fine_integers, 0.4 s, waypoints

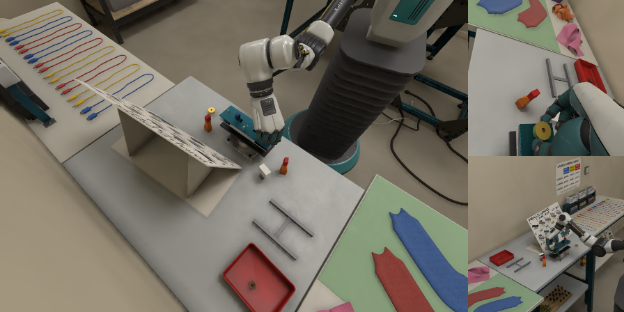R 663 -258 112, -4 4 -100, 72 69 -1, 12, tips 15 27 124, 15 67 125, 6 43 74, -9 41 66, -21 39 59. Base. Camera 1043 -207 630, -46 -20 -87, -43 90 2
66332,-25814,11204,-12141,-28373,-253,1247,1501,2746,12425,1526,6661,12530,598,4325,7389,-949,4053,6601,-2095,3885,5918,0,0,0

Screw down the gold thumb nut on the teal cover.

66245,-25760,11263,-21638,-21936,81,0,1601,4246,12025,1726,5161,12130,602,4336,6872,-1015,4054,6083,-2095,3885,5618,23,2,0
